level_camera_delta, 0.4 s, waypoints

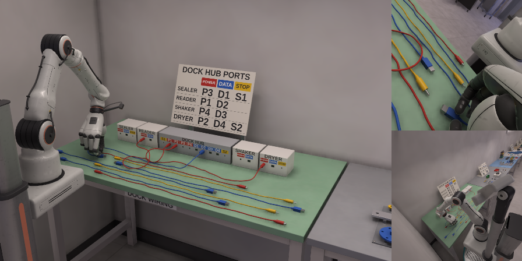R -465 818 1894, 0 100 3, -11 3 -99, 2, tips 24 50 154, 26 84 157, 9 62 106, -14 57 94, -30 55 85. Base. Camera 831, 0 35 94, 100 1 0

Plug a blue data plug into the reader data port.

R500501498493500500498t503521491i504480489m500500493r500500496l501501496 B500500500
